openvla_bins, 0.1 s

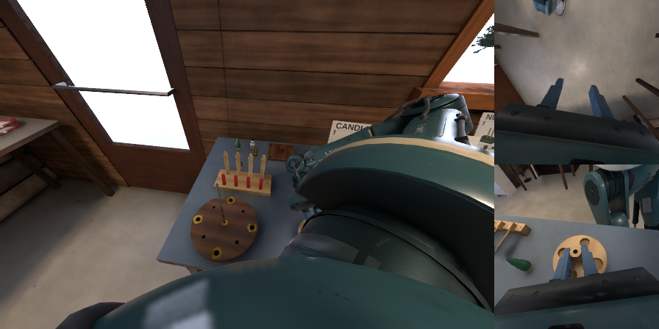R 210 198 489, 23 96 -17, -96 19 -20, 19. L -547 316 47, 1 73 69, -59 56 -59, 50. Base. Head -43 43. Camera 547, 0 -73 -69

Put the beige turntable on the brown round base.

117 114 118 128 127 127 26 128 128 128 128 128 128 115 128 128 128 128 128
